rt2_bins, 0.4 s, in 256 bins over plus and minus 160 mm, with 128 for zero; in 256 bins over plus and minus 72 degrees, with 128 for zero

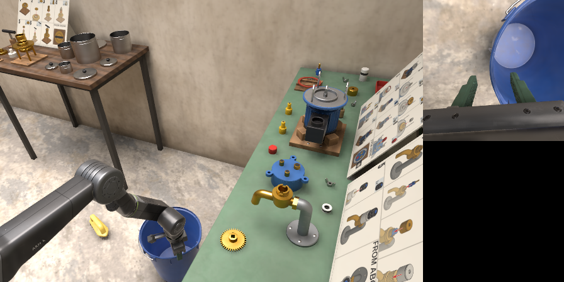R 678 76 304, 5 13 -99, 42 90 14, 55. Base. Camera 258 -601 1459, 55 56 -61, 68 -73 -6

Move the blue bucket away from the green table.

0 129 128 124 128 128 128 127 128 128 128
